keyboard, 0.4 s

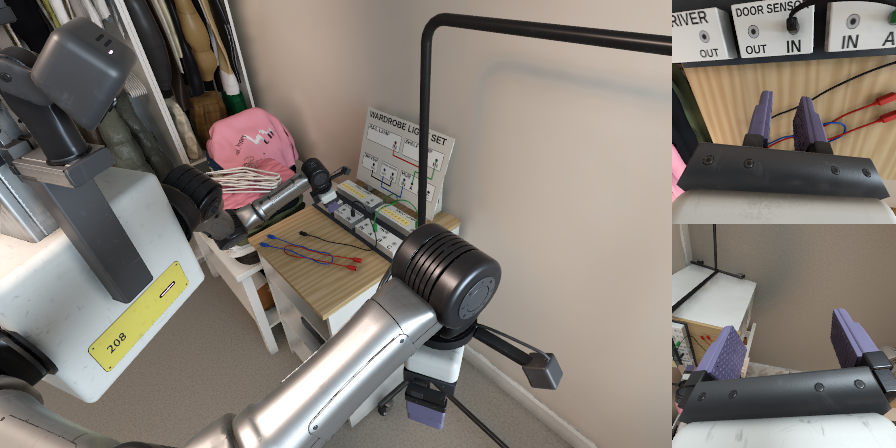R 68 441 245, 0 100 0, -40 0 -92, 94. L -111 799 1099, 18 95 26, 39 18 -90, 26. Base. Camera 937, -7 63 78, 99 12 0

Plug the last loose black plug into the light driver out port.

L> a15 f3 s4 k1 e8 j14 z14
